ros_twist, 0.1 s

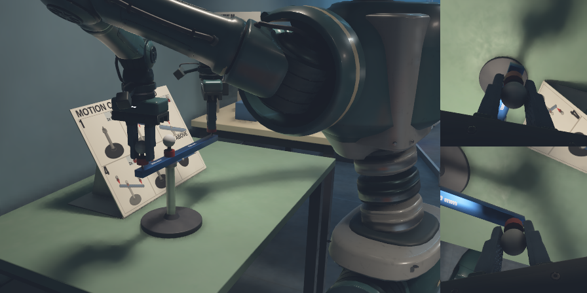R 483 -127 211, 0 0 -100, 69 -72 0, 27. L 432 168 210, 0 0 -100, 97 25 0, 27. Base. Camera -262 786 507, 59 -75 -29, -79 -62 0

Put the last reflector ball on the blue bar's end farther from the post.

right_twist: {linear: {x: -0.009, y: -0.003, z: -0.015}, angular: {x: 0.00, y: 0.00, z: 0.00}}
right_gripper: {position: 0.018}
left_twist: {linear: {x: 0.000, y: 0.000, z: -0.010}, angular: {x: 0.00, y: 0.00, z: 0.00}}
left_gripper: {position: 0.017}
cmd_vel: {linear: {x: 0.000, y: 0.000}, angular: {z: 0.00}}
